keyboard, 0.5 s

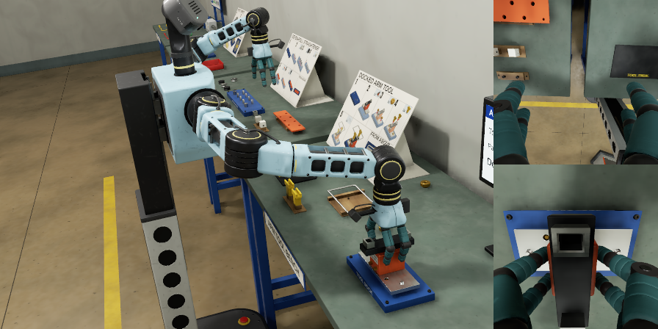R 242 724 1077, -1 100 1, -25 -1 97, 43, tips 19 -33 130, 19 27 131, -19 26 131, -19 -33 131. L 2 526 1982, 0 100 0, 26 0 -96, 112, tips 19 66 131, 19 -66 131, -19 -66 131, -19 66 131. Base. Camera 807, -5 40 92, 99 12 0

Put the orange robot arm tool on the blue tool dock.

R> f8 x15
